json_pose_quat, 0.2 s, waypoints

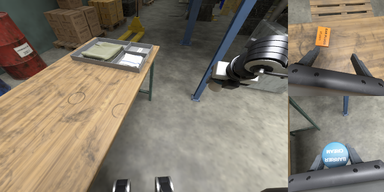R 429 -312 185, 53 -19 -83, -35 -94 0, 55. L 320 720 116, 34 38 -86, 74 -67 0, 89. Base. Head -3 49. Camera 118 -4 472, 66 -3 -75, -5 -100 0
{"right": {"position": [0.429, -0.312, 0.185], "rotation": [0.052, 0.941, -0.168, 0.290], "gripper": 0.055}, "left": {"position": [0.320, 0.720, 0.116], "rotation": [0.108, -0.880, -0.393, -0.244], "gripper": 0.089}, "base": [0.000, 0.000, 0.000], "head": [-0.051, 0.849]}

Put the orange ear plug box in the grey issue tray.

{"right": {"gripper": 0.050}, "left": {"position": [0.308, 0.747, 0.107], "rotation": [0.116, -0.870, -0.411, -0.247]}}
